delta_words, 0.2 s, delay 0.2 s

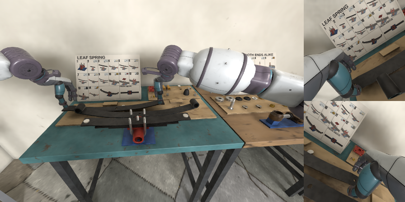R 38 318 564, 0 100 0, -8 0 100, 54, tips 22 21 153, 30 95 154, 6 96 154. L -433 318 525, 0 100 0, 8 0 -100, 54, tips 21 -21 153, 30 -95 154, 6 -95 154. Base. Head -4 31. Camera 404, 0 52 86, 100 0 0

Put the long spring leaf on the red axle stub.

R right 1 down 4 away 3 ccw 1 open 1t500500500i500501500m500499500 L down 4 near 2 tipaway 0 open 1t500500500i500500500m500500500 B500500500
